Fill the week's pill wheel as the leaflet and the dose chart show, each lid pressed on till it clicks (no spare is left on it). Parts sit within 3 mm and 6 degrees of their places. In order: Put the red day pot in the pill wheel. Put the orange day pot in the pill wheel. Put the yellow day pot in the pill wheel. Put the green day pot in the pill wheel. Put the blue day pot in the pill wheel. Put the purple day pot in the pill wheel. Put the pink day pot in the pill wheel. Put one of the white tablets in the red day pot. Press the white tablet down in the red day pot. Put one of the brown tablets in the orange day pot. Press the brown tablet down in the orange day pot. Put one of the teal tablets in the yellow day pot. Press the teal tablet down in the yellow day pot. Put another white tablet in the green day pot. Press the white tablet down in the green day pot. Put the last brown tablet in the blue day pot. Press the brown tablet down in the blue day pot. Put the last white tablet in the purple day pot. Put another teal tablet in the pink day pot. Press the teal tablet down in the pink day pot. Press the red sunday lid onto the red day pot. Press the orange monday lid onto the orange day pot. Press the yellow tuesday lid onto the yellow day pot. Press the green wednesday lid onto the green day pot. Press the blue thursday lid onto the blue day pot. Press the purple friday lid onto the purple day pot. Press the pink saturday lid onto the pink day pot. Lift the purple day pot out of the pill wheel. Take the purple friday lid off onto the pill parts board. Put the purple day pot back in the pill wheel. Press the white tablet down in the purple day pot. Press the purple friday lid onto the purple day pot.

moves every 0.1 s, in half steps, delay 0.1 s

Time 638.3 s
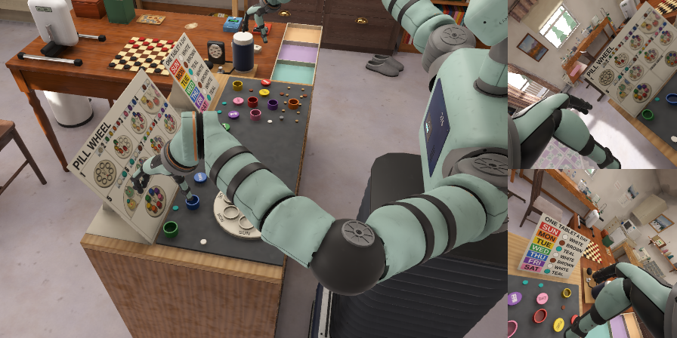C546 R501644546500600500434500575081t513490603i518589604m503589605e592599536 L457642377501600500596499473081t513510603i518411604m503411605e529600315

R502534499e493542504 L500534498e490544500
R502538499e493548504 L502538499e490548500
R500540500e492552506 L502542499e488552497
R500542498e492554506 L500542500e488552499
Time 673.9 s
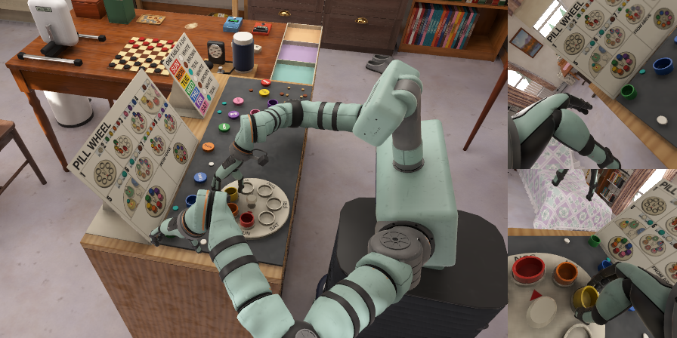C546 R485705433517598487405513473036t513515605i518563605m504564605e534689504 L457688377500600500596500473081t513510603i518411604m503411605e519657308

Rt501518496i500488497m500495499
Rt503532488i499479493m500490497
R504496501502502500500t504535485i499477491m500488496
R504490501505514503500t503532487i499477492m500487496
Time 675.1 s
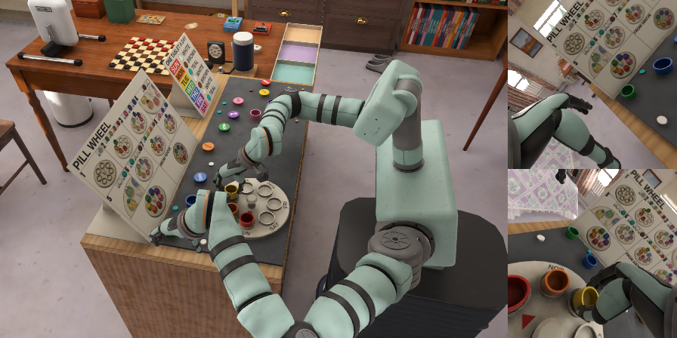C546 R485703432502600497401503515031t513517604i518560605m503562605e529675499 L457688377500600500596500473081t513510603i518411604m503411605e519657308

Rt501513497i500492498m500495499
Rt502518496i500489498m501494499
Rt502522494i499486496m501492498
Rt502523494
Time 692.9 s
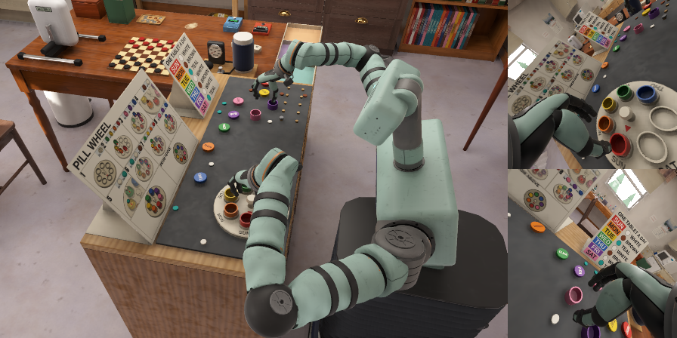C546 R511690527500600499409500542045t513511605i517568605m503568605e597665547 L495686410500600500577500437045t513489605i518431606m503432605e509654323

R528542571500516498500e534530502 L459456406498478500500
R523546557502514499500 L459454408498478501500
R521544542502512500500 L463454407498476501500
R515536524502508500500 L466458405498478500500
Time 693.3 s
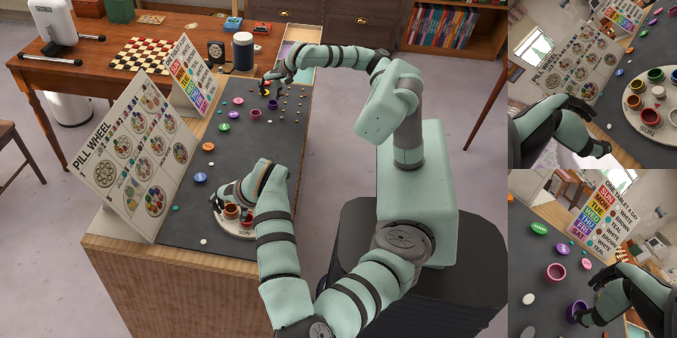C546 R516699541500600499414500552045t513511605i517568605m503568605e607669547 L486676390500600500587500451045t513489605i518431606m503432605e521649308

R506520510 L465456409500478500500
R504508501 L469460416500480500500
L476466428498484500500
R502498499 L483474444498486501500
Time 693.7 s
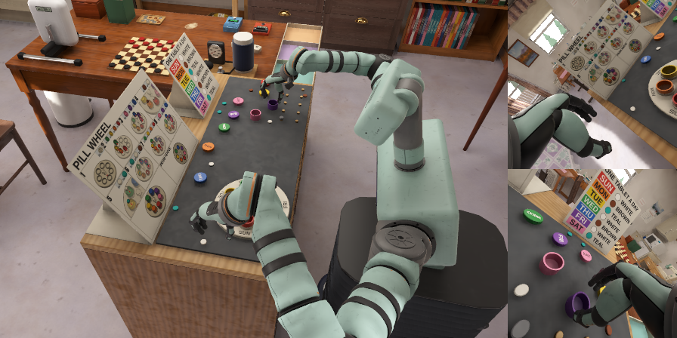C546 R517703544500600500416500554045t513511605i517568605m503568605e609674548 L479668371501600501594500465045t513489605i518431606m503432605e532647299

L487480460500490502500
L494486476500494500500
L499492487
hold
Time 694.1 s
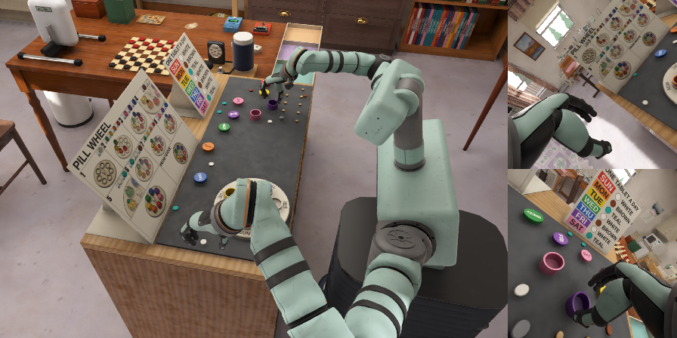C546 R517703544500600500416500554045t513511605i517568605m503568605e609674548 L477664363500600501596500471045t513489605i518431606m503432605e536646297

hold
hold
R506512501
R508528502t500504500i500497500m501497500
R506526501t500506500i500495500m501495500
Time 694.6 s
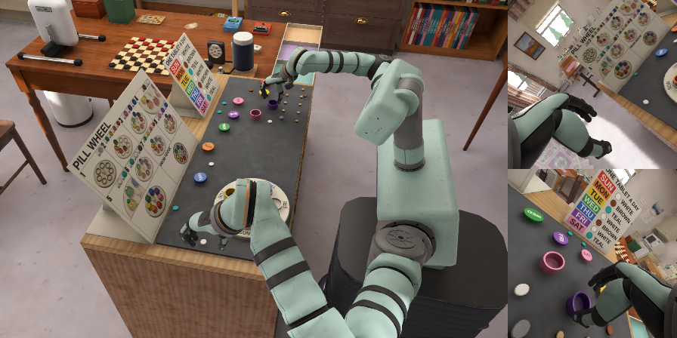C546 R517705544500600500416500554045t513511605i517568605m503568605e609675548 L477664363500600500596500471045t513489605i518431606m503432605e536646297

R502516500
R502506499t500505500i500495500m500495500
Rt500504500i500496500m500495500
Rt501514497i500490498m500496499
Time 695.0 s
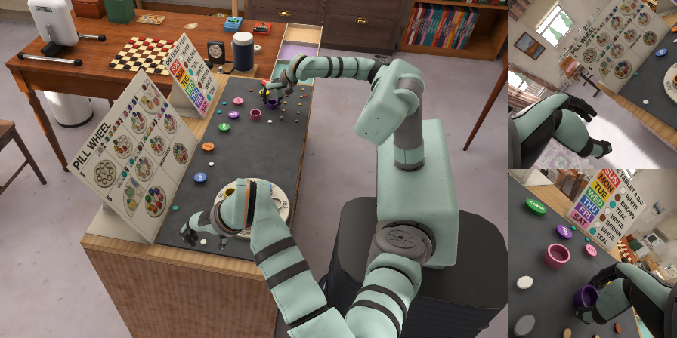C546 R518709544500600500416500554035t513516605i517563606m504564605e610678547 L477664363500600500596500471045t513489605i518431606m503432605e536646297

Rt502528491i500482495m500492497
R502494499t503532488i500480494m500491497
R501476496t503528490i499482494
R500454492t503527491i499481494m500489497
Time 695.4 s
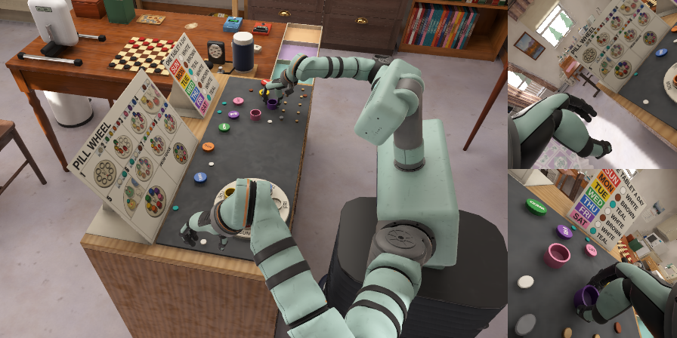C546 R518709544500600500416500554030t512519604i518561605m504562605e610678547 L477664363500600500596500471045t513489605i518431606m503432605e536646297

R495442480500496500500t503524492i499483495m500490497e481464502
R488438464500492500500t502520494i500485496m500492498
R480442446500486500500t502516496i499488498m500494499 L500498498
R476448430498484500500t501513497i499491498m500495499e462450497
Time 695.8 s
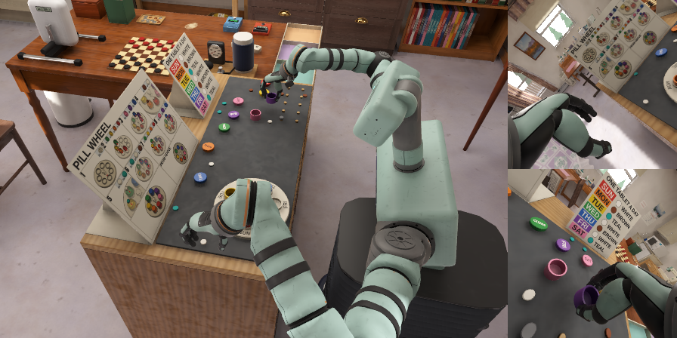C546 R516699540500600500414500551030t513519604i518561605m503562605e607670547 L477664363500600500596500471045t513489605i518431606m503432605e536647297

R475464416498482500500t501510498i499493499m501496499e444492501
R473476401500478502500t501508499i500494499m501497499e424526500
R473488392500474502500t501507499e414542497
R475492391500474500500t501510498i500493499m500496499e413540493
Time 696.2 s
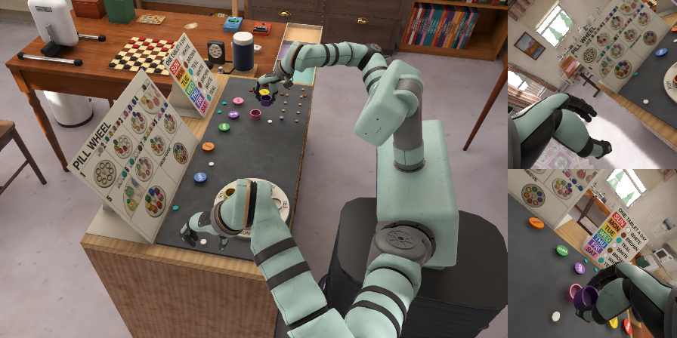C546 R509690519500600501407500537032t513517605i518561605m504562605e591667547 L477664363500600500596500471045t513489605i518431606m503432605e536646297

R481496392498476500500t501513497i499492498
R486496391498476501500t501514497i499491498
R492496391500476502500t501515497m500495499
R496496392500476502500t502516497i500490498
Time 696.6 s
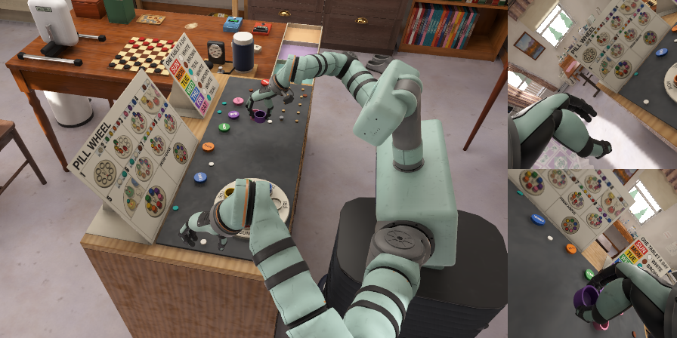C546 R505690498500600500402500522031t513518604i518561605m504562605e577671544 L477664363500600500596500471045t513489605i518431606m503432605e536647297

R500496393498476500500t502516496e420514464
R504496392498476500500e420512458
R508498391498476500500t501514497e425504455
R514498392498476500500t501513497i499491498e428500449
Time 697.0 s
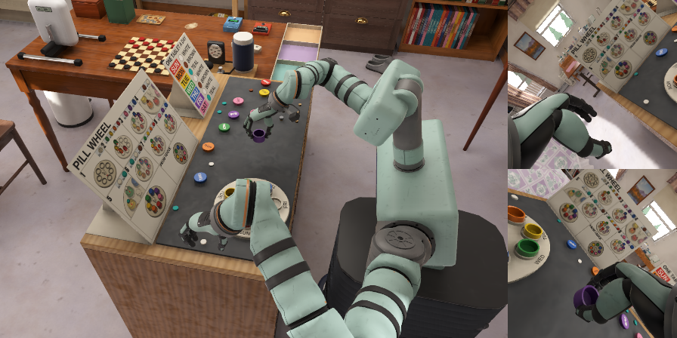C546 R505690474500600501400500504031t513518604i518561605m503562605e560672536 L477664363500600500596500471045t513489605i518431606m503432605e536646297

R518496391498476501500t501512497e430498442
R523498390498476501500i499492498e433498436
R526504395498476500500e438502433
R529514400498478500500t501514497i500491498e445512431
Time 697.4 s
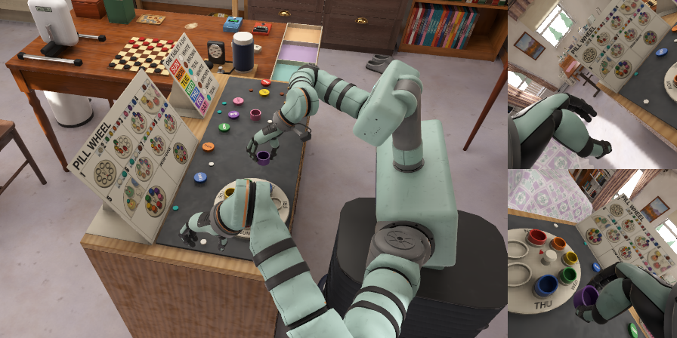C546 R508690450500600501401500486031t513518604i518561605m503562605e544670523 L477664363500600500596500471045t513489605i518431606m503432605e536647297

R528528412498480500500t501517496i500489497m500495498
R524536428498484501500t501518495m500494498
R521536448498488501500
R517530465498492500500t502519495i499489497
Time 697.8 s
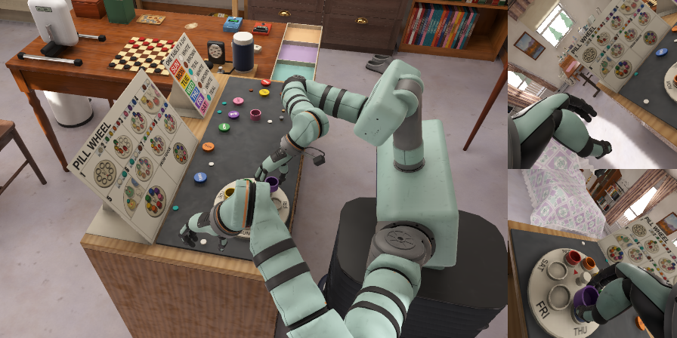C546 R514697430500600501404500471031t513518604i518560605m503561605e534672509 L477664363500600500596500471045t513489605i518431606m503432605e536646297

R511520482498496500500t502520495i499488497
R506510493i499487497m501493498
R502504499
Rt502519495i499488497
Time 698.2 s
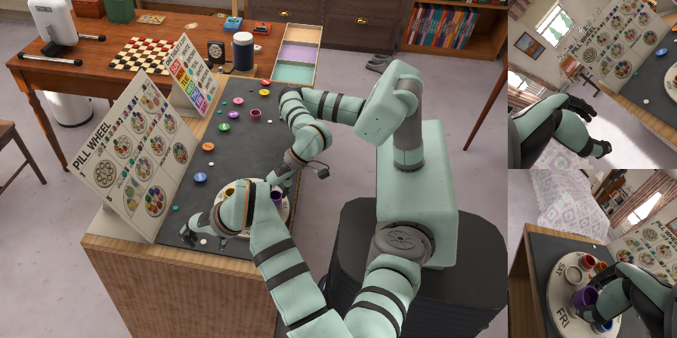C546 R516702425500600500405500467030t513518604i518560605m503561605e532676505 L477664363500600500596500471045t513489605i518431606m503432605e536646297

Rt502518496m500494499
Rt502517496i499489498
hold
Rt501516496i500490498
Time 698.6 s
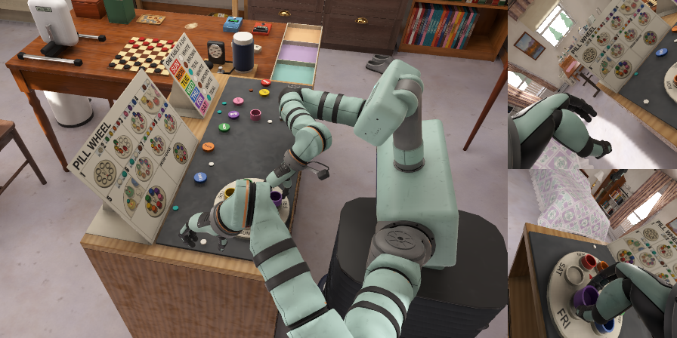C546 R516702425500600500405500467031t513518604i517560605m503561605e532677505 L477664363500600500596500471045t513489605i518431606m503432605e536646297

R503496503t501515497m501495498
R503496505t501513497i500491498
Rt501512497i500492498m500496498
Rt500512498m500496499
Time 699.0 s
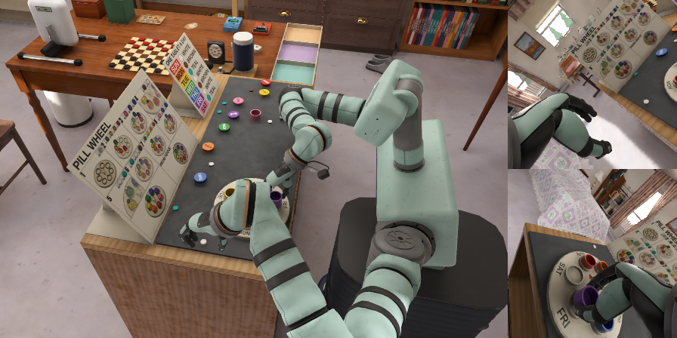C546 R516702425500600500405500467031t513518604i518560605m504561605e532677505 L477664363500600500596500471045t513489605i518431606m503432605e536646297

Rt501514497
Rt501519496i499489498m500494499
R504502501500504500500t502520495i499488497
R503508503500512500500m500493498
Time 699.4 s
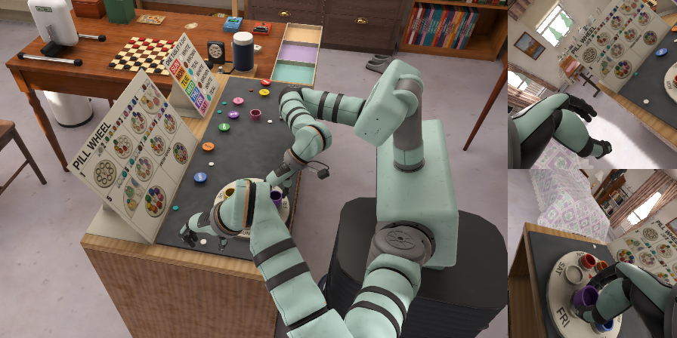C546 R516702426500600500405500467031t513518604i518560605m504562605e532677505 L477664363500600500596500471045t513489605i518431606m503432605e536646297

R501510502500522500500t501517496e492492490
R502508500500532500500t501516496i499489497m501494498e490476483
R502504500500536500500t501515497i500490498
R502500500500538500500t501514497i500491498
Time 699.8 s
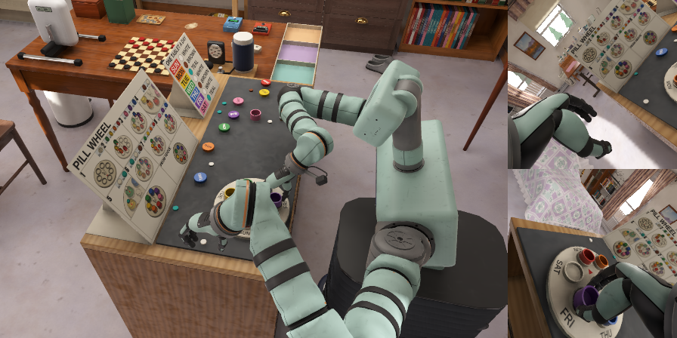C546 R516705426500600500401500483030t513518604i517560605m503561605e531673503 L477664363500600500596500471045t513489605i518431606m503432605e536647297

R502502500500536500500t500507499i500495499m500497499
R502502500500532500500t500501500i499500500m499500500
R501502502500524500500t500499500i499501500m499501500
R503502503t500498500i499501500m500501500
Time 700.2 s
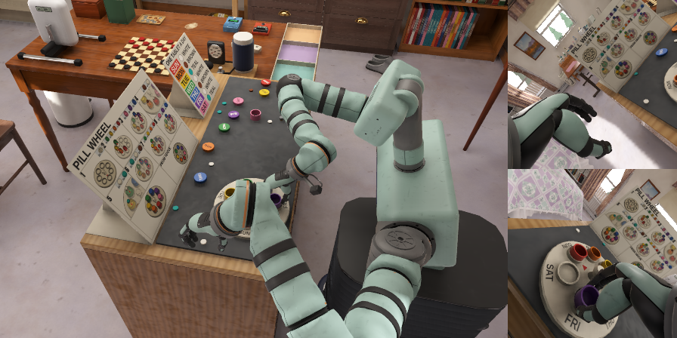C546 R515706425500600500401500510032t512517605i518561605m504562605e529661497 L477664363500600500596500471045t513489605i518431606m503432605e536646297

R504502501t500498500i500502500m500502500
Rt500497500i500502500m500503500
Rt500494500i500506500m500506500
Rt500495500i500505500m500504500
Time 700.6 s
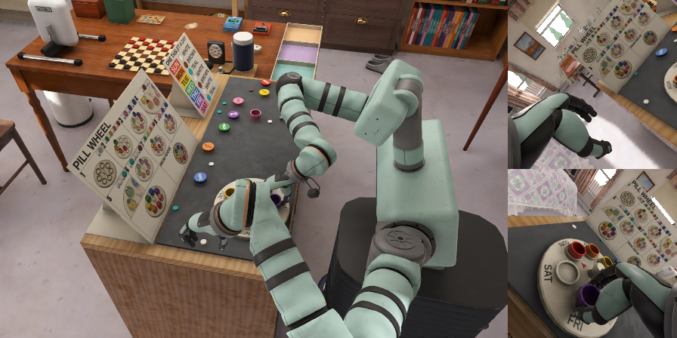C546 R515707426500600500401500515037t513515605i517564606m503564605e529660496 L477664363500600500596500471045t513489605i518431606m503432605e536646297

Rt500497500
hold
Ri501500500
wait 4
R502494500515500498500
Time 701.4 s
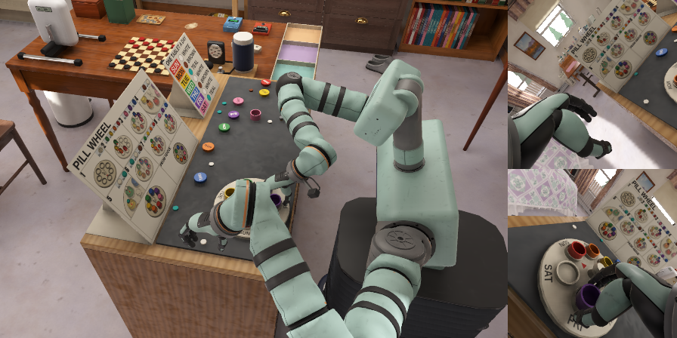C546 R515707425500600500401500515046t512510605i518568606m503568605e529660495 L477664363500600500596500471045t513489605i518431606m503432605e536646297

R500492498531502493500e491462452
R499492494535502492500e493454445
R499492494532500494500e499452446
R500492498519500497500e502468467
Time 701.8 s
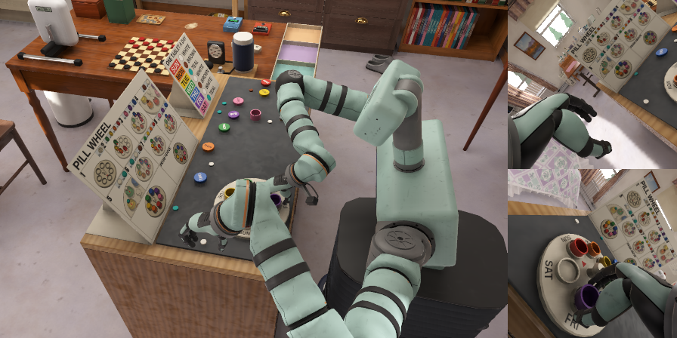C546 R515706425505598518401502516046t512510605i518568606m503568605e528652487 L477664363500600500596500471045t513489605i518431606m503432605e536647297

hold
hold
Rt500503500i500497500m500497500
Rt500505500i500495500m500495500
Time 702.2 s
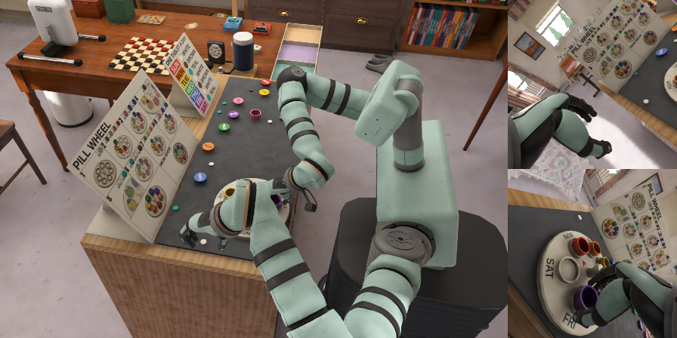C546 R515705425506596526401502516046t512510605i518568606m503568605e528647483 L477664363500600500596500471045t513489605i518431606m503432605e536646297

hold
Rt500505500i500495500m500495500
Rt500504500i500495500m500495500
Ri500497499m500499500
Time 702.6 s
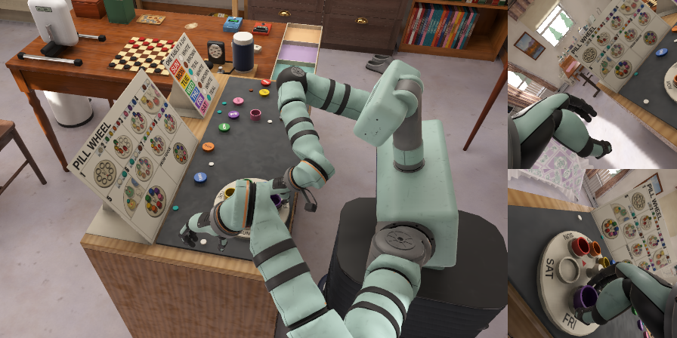C546 R515705425506596526401502516036t513515605i518563606m503563605e528647482 L477664363500600500596500471045t513489605i518431606m503432605e536646297

Rt501519495i499488497m500495498
Rt503533488i499480493m500491496
R503496503500498500500t504535486i499478493m500489497
R503492503492486498500t503532488i499478493m501488497
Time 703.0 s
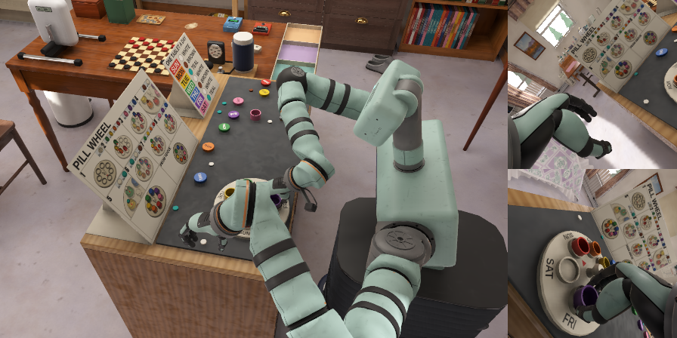C546 R515705425506596526401502516030t513518604i518561605m503561604e528647482 L477664363500600500596500471045t513489605i518431606m503432605e536646297

R503488503486474499500t503529490i499480494m501489497
R504488507482470500500t502524492i499482495m501490497
R504490507481468502500t502519495i499487497m500493498e504582561
R503492505481468502500t501514497i499490498m500495499e507590553
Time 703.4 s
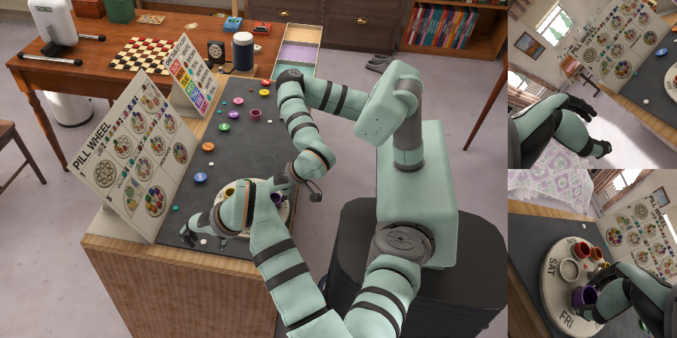C546 R515704425504598518400504499030t513519604i519560605m503561605e528655491 L477664363500600500596500471045t513489605i518431606m503432605e536646297

R503494503482468500500t501510498i499493499m500496499e513588548
R503494503482468500500t500507498i499494499m500497499
R503492505484472500500t500506499i499496500m500498500
R503494505489484501500t501508498i499494499m501497499e516556520
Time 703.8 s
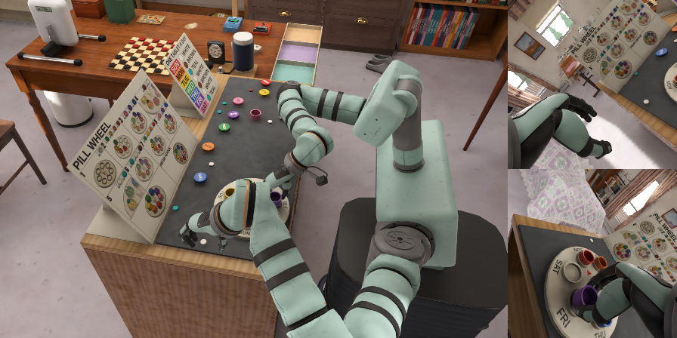C546 R515703426501600505403502474031t513517604i518561605m503561605e530673502 L477664363500600500596500471045t513489605i518431606m503432605e536647297

R503498503496494501500t501513498i499492499m501496499
Rt501518496i500488497m501494498
Rt502520495i500487497m500493498
Rt501518496
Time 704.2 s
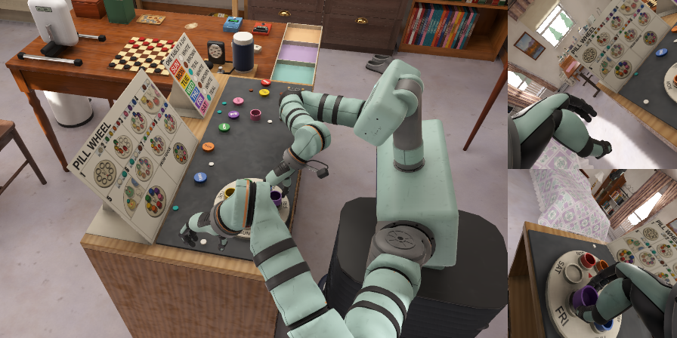C546 R515702426500600500406500467031t513517604i518561606m504561605e532680505 L477664363500600500596500471045t513489605i518431606m503432605e536646296

Rt501517496i499489497m500494498
R502498500500502500500t501516496i499490497
R502502500500510500500t501515497i499491498m500495499
R502508500500518500500t501514497
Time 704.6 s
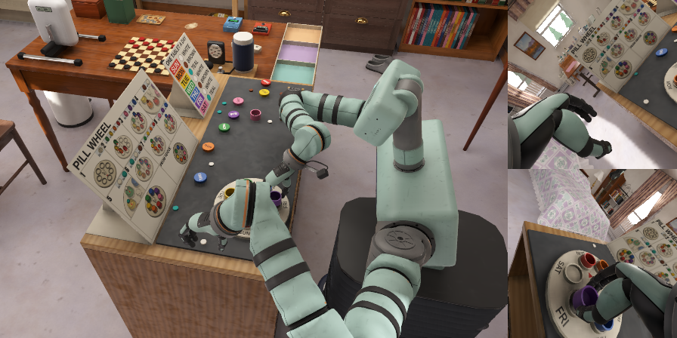C546 R515703426500600500405500468031t512517604i518560605m503561605e532680505 L477664363500600500596500471045t513489605i518431606m503432605e536646297

R502508500500526500500t502515497
R502504500500534500500
R502502500500538500500
R502500500500538502500t501511498i499493499m500496499
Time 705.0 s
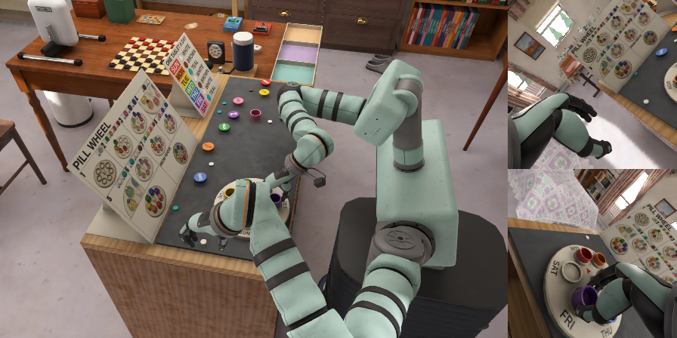C546 R515705426500600500400500490031t513518604i518560605m503561605e531673502 L477664363500600500596500471045t513489605i518431606m503432605e536646297

R501500502500534502500t500504500i500498500m500499500
R501502502500530500500t500499500i500501500m500501500e493468478
R502502500500518500500t500499500
R502500500t500498500i500502500m500502500
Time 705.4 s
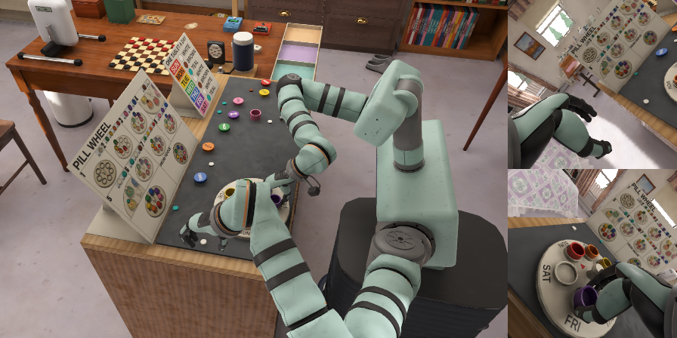C546 R515706426500600500401500515034t513516605i518562606m503562605e529662497 L477664363500600500596500471045t513489605i518431606m503432605e536646297

Rt500498500i500502500m500503500
R504498501t500495500i500506500m500506500
R504498501
hold
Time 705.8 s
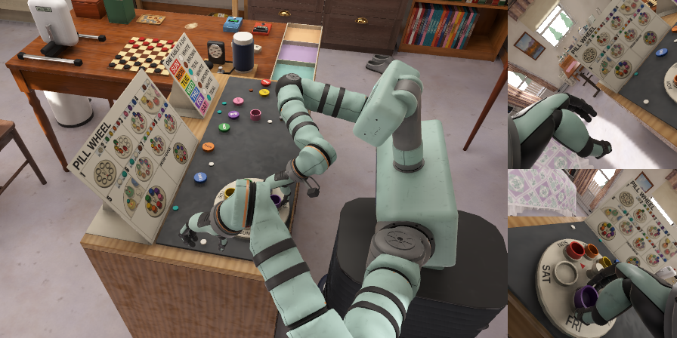C546 R515706426500600500401500515041t513513605i518565606m503566605e528661496 L477664363500600500596500471045t513489605i518431606m503432605e536647297

hold
R501488502
R501476506
R498470518
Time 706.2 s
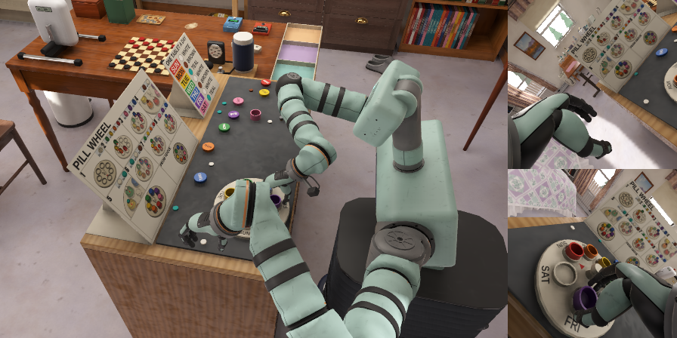C546 R515705426500600500401500515045t513510605i518568606m503568605e529661496 L477664363500600500596500471045t513489605i518431606m503432605e536647297

R494470532500502500500m501500500
R490472549e521506548
R486476567500502498500e530516563
R482482582500504500500e540526574
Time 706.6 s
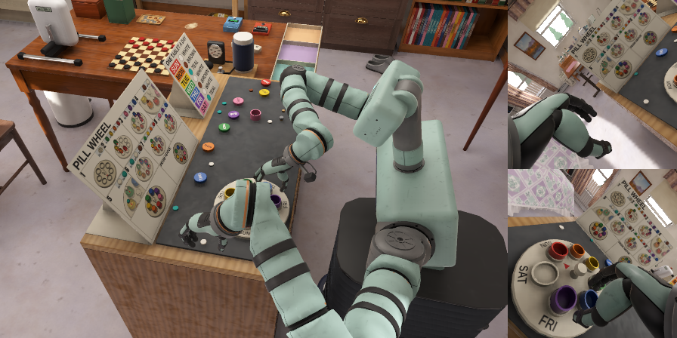C546 R513699434500600500401500516046t513510605i518568606m504569605e532658503 L477664363500600500596500471045t513489605i518431606m503432605e536647297

R481486594502504500500e550534582
R481492600502504500500
R483496603500504500500
R483498603500506500500
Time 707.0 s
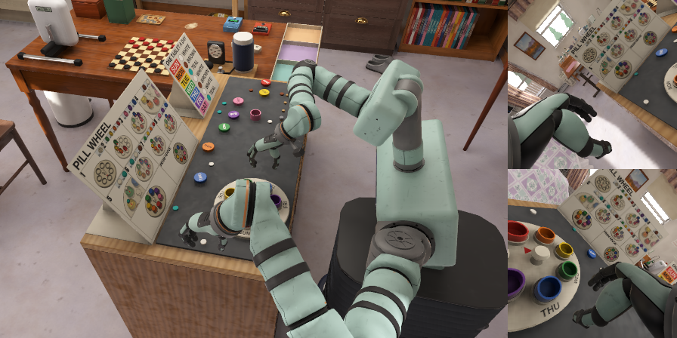C546 R508697455500600499402500519046t513510605i518568606m504569605e543664521 L477664363500600501596500471045t513489605i518431606m503432605e536646296

R484498605502506500500e572536561
R489498604502504500500 L502496500
R491498605502504500500
R491498605502504500500
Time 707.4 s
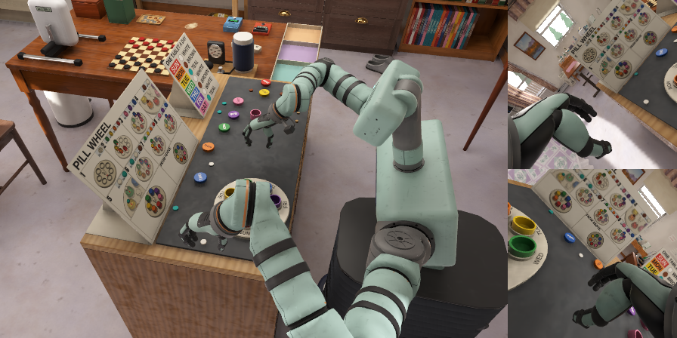C546 R504697478500600499402500522046t513510605i518568606m504569605e559671536 L477664363500600500596500471045t513489605i518431606m503432605e536647297

R493498603502506500500
R497498604e568508525
R499498605500504500500
R499504603500504500500
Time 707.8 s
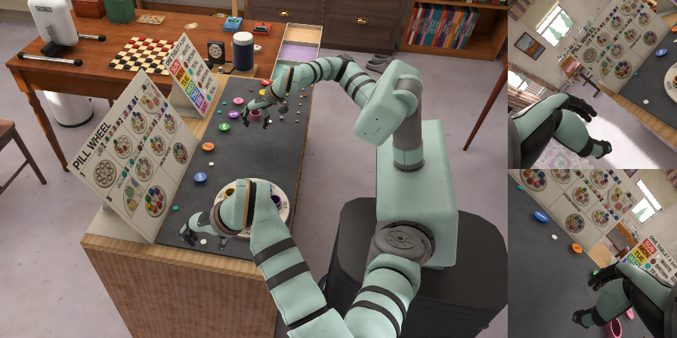C546 R502697501500600500403500525046t513510605i518568606m504569605e576672544 L477664363500600500596500471045t513489605i518431606m503432605e536647297

R500508599502504500500
R504514585502504500500
R504516569
R504516552500504500500
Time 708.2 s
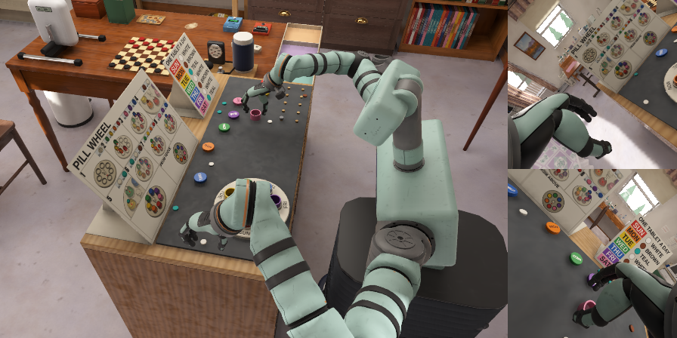C546 R502700522500600500404500527046t513510605i518568606m504569605e590671547 L477664363500600500596500471045t513489605i518431606m503432605e536647297

R504514536
R503510519
R502504507
hold
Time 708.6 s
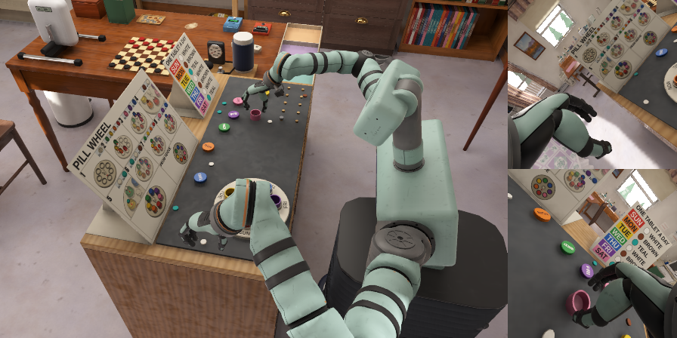C546 R502703529500600500404501529046t513510605i518568606m504569605e594670547 L477664363500600500596500471045t513489605i518431606m503432605e536647297

hold
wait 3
R503498497
hold
hold
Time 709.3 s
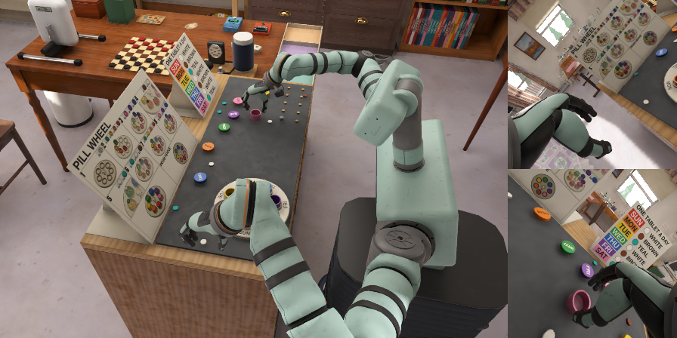C546 R502703528500600500404500529046t513510605i518568606m504569605e594671547 L477664363500600500596500471045t513489605i518431606m503432605e536647297

hold
R502512500
R502528500t500503500i500497500m500497500e498526500
R502526500t500505500i500495500m500495500e498526500
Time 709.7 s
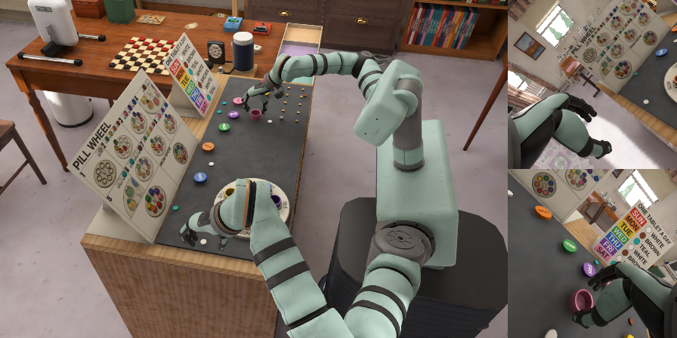C546 R502706528500600500404501529046t513510605i518568606m504569605e594671547 L477664363500600500596500471045t513489605i518431606m503432605e536647297

R502516500i500495500m500495500
Rt500505500i500494500m500495500
Rt500505500m500495500
hold
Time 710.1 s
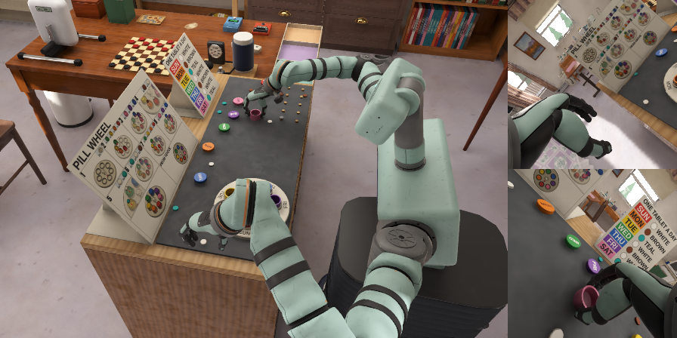C546 R502709528501600500404501529034t513515605i518561606m504562605e594674547 L477664363500600500596500471045t513489605i518431606m503432605e537646296

Rt501515497i499490498m500495499
R504494499t502528491i499481494m500491497
R503478497t503530489i499480493m500490496
R502460492t502525492i499482495
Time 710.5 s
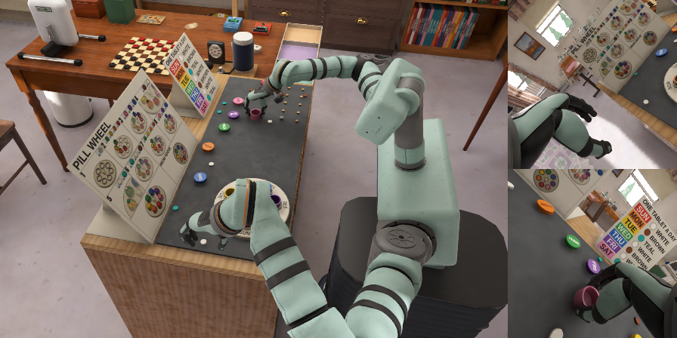C546 R502709528501600500404501529030t513518604i518559605m504561605e594674547 L477664363500600500596500471045t513489605i518431606m503432605e537646296

R503448480500498500500t502520494i499485496m500492497
R505442464500494500500t501517496i500488497m500493498
R505446448500492500500t501513497i500491498m500495499
R505454431500492502500t501510498i500493498m500496499
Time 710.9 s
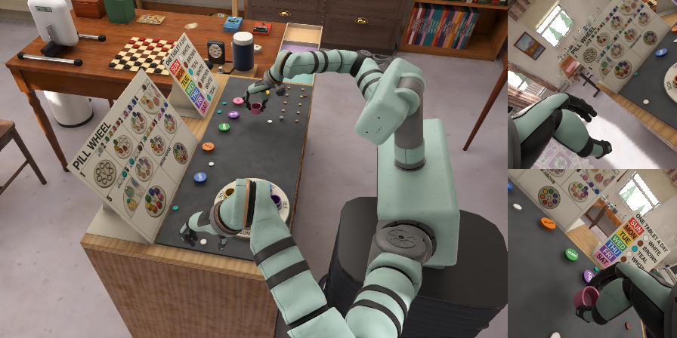C546 R503697521500600500403500525030t513517604i518559605m503561605e591669547 L477664363500600500596500471045t513489605i518431606m503432605e537646296

R505466415500490502500t501508499i499495499m500497500
R505478402500488500500t500506499i499496499
R507488397500488500500t501509499i500494499
R507492395498488500500t501511498i500493499m501496499e427514480
